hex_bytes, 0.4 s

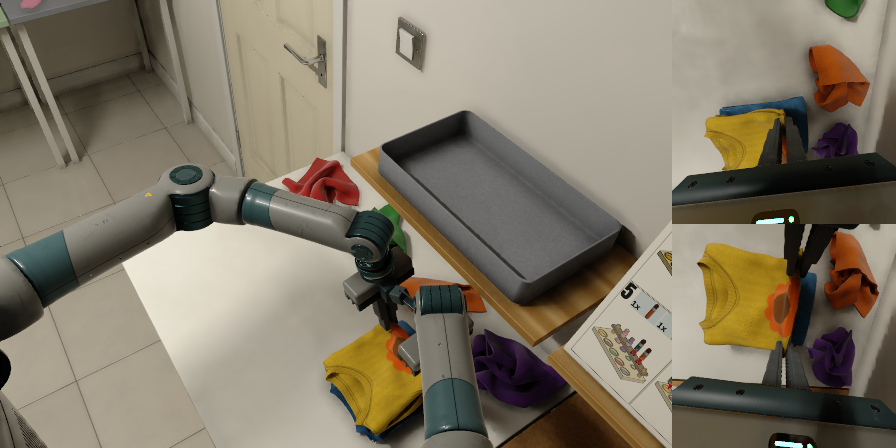R 183 999 565, 9 98 15, 81 -16 56, 7. L 107 999 677, 19 98 0, 81 -16 56, 8. Base. Camera 1115, 0 73 69, 100 0 0

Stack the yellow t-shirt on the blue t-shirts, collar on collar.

7E385E9217B37FC7F7F6D81A86091B7B07FD807F64800800800
